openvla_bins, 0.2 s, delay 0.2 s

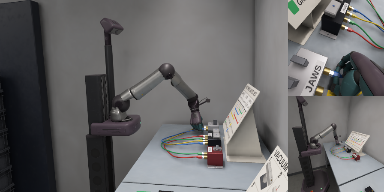R 397 235 1785, 40 86 31, -29 44 -85, 1, tips 16 35 105, 19 57 109, 7 45 63, -11 43 56, -22 42 50. Base. Camera 510, -5 -99 -13

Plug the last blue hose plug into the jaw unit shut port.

126 119 125 128 128 128 10 127 121 130 127 136 131 128 128 128 128 128 128 128 128 128 128 128 128
